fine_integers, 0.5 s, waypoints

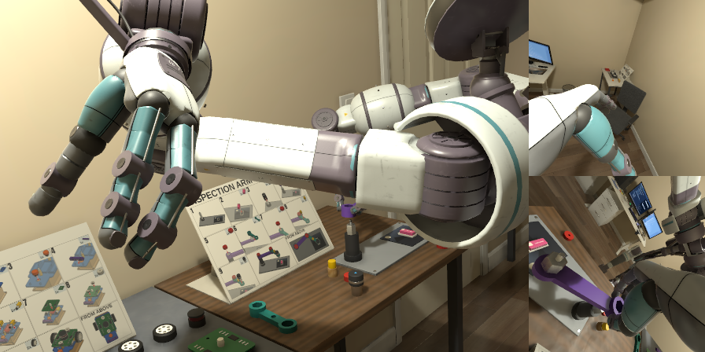R 663 -124 165, -8 41 -91, -98 -20 -1, 33, tips 21 31 153, 33 84 154, 8 84 154. L -48 818 583, -8 71 -70, 99 10 0, 119, tips 21 14 152, 30 -130 154, 6 -130 154. Base. Camera -490 946 720, 79 -55 -27, -59 -80 -10
66295,-12411,16522,-21855,17842,4748,3275,2143,3102,15284,3312,8446,15439,833,8389,15380,-4843,81802,58302,-16442,-18251,-6947,11900,2138,1354,15193,2990,-12961,15359,575,-13011,15448,0,0,0

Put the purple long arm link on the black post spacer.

65936,-12270,15966,-22212,17618,4917,1835,2375,5895,14479,3157,7086,15093,797,7139,14973,-4825,81774,58313,-16425,-18188,-7073,11900,2133,1348,15195,2990,-12955,15362,573,-13005,15449,9,-43,-6
